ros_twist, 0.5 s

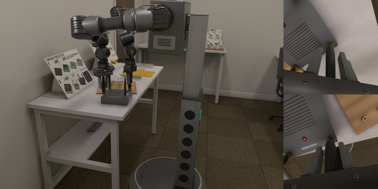R 308 -43 116, 0 0 -100, -2 -100 0, 34. L 428 111 117, 0 0 -100, 65 76 1, 34. Base. Camera -197 1455 596, 25 -91 -34, -96 -28 2

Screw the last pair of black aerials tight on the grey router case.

right_twist: {linear: {x: 0.000, y: -0.001, z: 0.000}, angular: {x: 0.00, y: 0.00, z: 0.61}}
right_gripper: {position: 0.000}
left_twist: {linear: {x: -0.001, y: 0.000, z: -0.001}, angular: {x: 0.00, y: 0.00, z: 0.62}}
left_gripper: {position: 0.000}
cmd_vel: {linear: {x: 0.000, y: 0.000}, angular: {z: 0.000}}
